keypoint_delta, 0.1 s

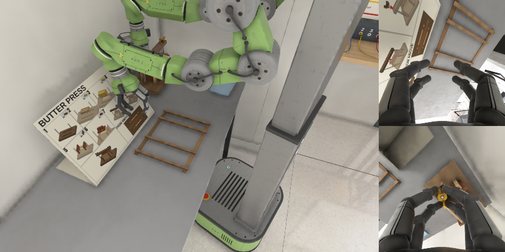R -215 647 1011, 0 100 1, -50 0 87, 5, tips 18 -13 147, 18 8 147, -18 16 147, -18 -5 147. L -194 659 694, 26 96 -10, 97 -26 -2, 46, tips 18 30 146, 18 -31 147, -18 -31 146, -18 31 146. Base. Camera 819, 0 74 68, 100 0 0

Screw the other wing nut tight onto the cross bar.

R500500500498500505503500495t500513494i500484492m500483493r500517491 L500500500505499500496501500t500500500i500499499m500500500r500500500
